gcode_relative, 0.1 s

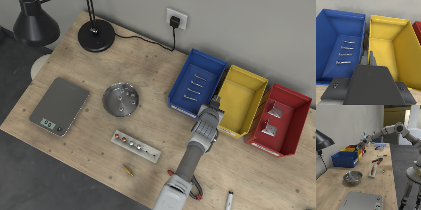R 806 5 95, 77 -2 -64, 0 -100 2, 3. Camera 401 59 1035, 29 14 -95, 44 -90 0

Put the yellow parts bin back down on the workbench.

G91 G1 X0.1 Y0.1 Z-0.7 A0.2 B0.1 C0.0 S0.4
